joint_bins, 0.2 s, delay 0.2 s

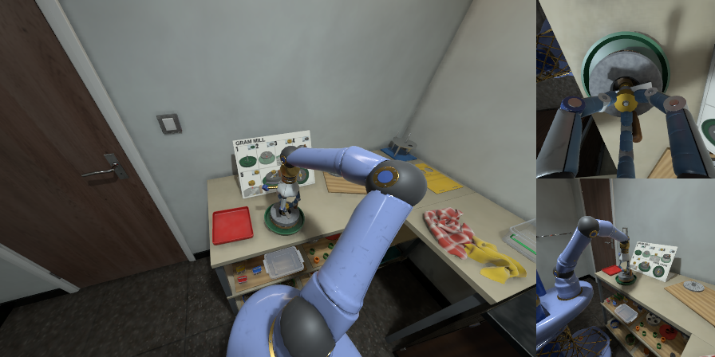R joints -101 -41 -106 107 -44 67 61, 446 -191 99, 0 0 -100, 64 -77 0, 24, tips 0 -21 145, 20 10 145, -13 9 144. Torso joints 487. Base. Camera 16 112 682, 69 -35 -64, -45 -89 0

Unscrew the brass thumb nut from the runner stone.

129 123 133 128 123 133 102 17 128 127 128 129 128 129 126 128 128 128 128 128 128
